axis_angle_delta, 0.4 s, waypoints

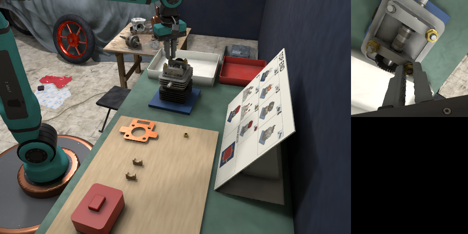R 620 96 962, 0 0 -100, -93 -36 0, 12. Camera 543 -861 1442, 8 77 -63, 100 -10 0

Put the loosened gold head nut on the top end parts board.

position: 0.0 0.0 0.3; rotation: 0.00 0.00 1.00 15.5; gripper: 0.6
